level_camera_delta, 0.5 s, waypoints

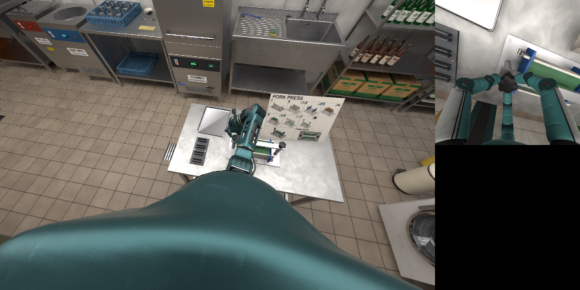R 104 722 452, 0 100 0, 94 0 -34, 31, tips 0 -23 151, 20 12 152, -21 12 152. Base. Camera 865, 0 88 48, 100 0 0

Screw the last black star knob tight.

R500499500500603500485t500508497i486493494m512493495 B500500500
